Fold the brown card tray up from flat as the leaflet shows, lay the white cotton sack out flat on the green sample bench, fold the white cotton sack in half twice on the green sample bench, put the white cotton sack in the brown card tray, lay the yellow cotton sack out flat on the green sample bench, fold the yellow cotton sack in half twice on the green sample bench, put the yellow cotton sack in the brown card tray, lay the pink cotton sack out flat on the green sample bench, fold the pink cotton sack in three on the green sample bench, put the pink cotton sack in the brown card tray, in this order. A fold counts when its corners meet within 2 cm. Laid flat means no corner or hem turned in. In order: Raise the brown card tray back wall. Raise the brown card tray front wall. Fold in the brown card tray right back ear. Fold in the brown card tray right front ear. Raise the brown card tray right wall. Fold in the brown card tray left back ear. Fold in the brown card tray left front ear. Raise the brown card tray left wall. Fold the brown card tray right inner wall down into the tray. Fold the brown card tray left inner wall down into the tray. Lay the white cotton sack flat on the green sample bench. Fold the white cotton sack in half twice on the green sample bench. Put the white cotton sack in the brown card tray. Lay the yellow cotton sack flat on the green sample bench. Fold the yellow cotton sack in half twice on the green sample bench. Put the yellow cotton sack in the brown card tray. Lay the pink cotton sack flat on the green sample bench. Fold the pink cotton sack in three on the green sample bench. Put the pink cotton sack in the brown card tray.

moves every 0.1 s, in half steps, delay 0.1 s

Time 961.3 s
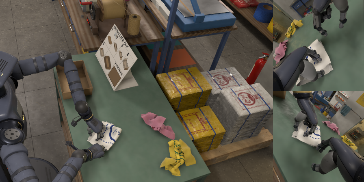C545 R478842459505598517565484574046t515517624i524577625m506577625r490540566l479539560e433779359 L473848493493600504411492544030t515475624i524431626m506431625r490460566l478461560e421766569

L525494474508500516500i500501500
L528498472509500518500
L526500476508500516500
L516504483505500509500e511522469
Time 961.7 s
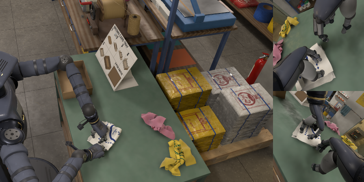C545 R478842458505598517565484574046t515517624i524577625m506577625r490540566l479539560e433779359 L478847488481598510412478543029t515475624i524431626m506431625r490460566l478461560e425766559

L507510492502500504500e505528488
L502510499501500502500e503524496
L501508502e502518499
Le501514502
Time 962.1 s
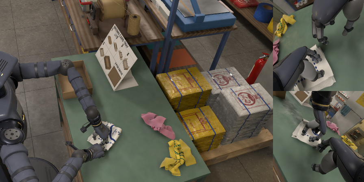C545 R478842459505598517565484574046t515517624i524577625m506577625r490540566l479539560e433779359 L480848486477597512413474543029t515475624i524432626m506431625r490460566l478461560e426771555

L500502500
Li500499499
hold
Li500498500
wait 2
L496500502
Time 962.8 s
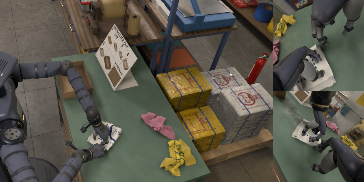C545 R478842459505598517565484574046t515517624i524577625m506577625r490540566l479539560e433778359 L480849486478597512413475543029t515475624i523432625m506431625r490460566l478461560e426773555

L493498504e497508508
L491498505e496516513
L491500505i501499500e497514511
Li501500500
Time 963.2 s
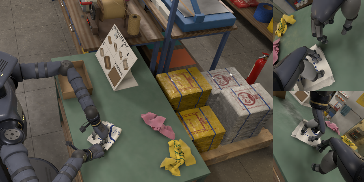C545 R478842459505598517565484574046t515517624i524577625m506577625r490540566l479539560e433779359 L478848487478597512413475543030t515475624i524431625m506431625r490460566l478461560e426774557

L498500501
hold
hold
L498498501i499500500
L495496503
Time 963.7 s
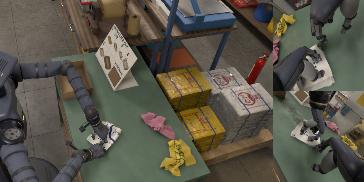C545 R478842458505598517565484574046t515517624i524577625m506577625r490540566l479539560e433778359 L478848487478597512413475543030t515475624i524431625m506431625r490460566l478461560e425775558

L493496504
L491498505i500501500
hold
hold
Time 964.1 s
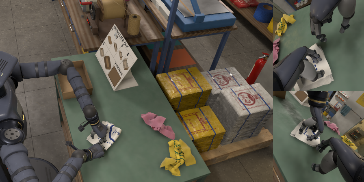C545 R478842459505598517565484574046t515517624i524577625m506577625r490540566l479539560e433778359 L476848488478597512413475543029t515475624i524431625m506431625r490460566l478461560e425774559

L500500500
hold
Lt500504500i500495500m500496500
L500492500t500508500i500491500m500491500
L498486501
L497482504496500493500
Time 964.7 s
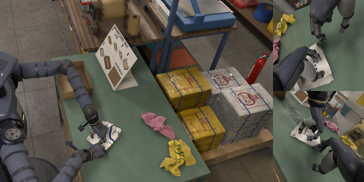C545 R478842459505598517565484574046t515517624i524577625m506577625r490540566l479539560e433778359 L476847488478597512413475543037t515479624i524427625m506427625r490460566l478461560e425774559

L493484508493500486500m500499500
L488492515489500479500
L485502519486500473500
L483506520485500471500
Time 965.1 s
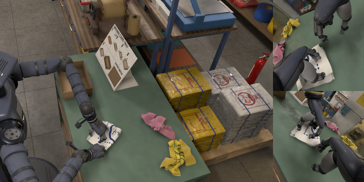C545 R478842458505598517565484574046t515517624i524577625m506577625r490540566l479539560e433778359 L476844489487599507411485544046t515483624i524423625m506422625r490460566l478461560e423772566

L484506517485500471500
L488510511490500480500
L492514506495500489500
L496516502e495512507
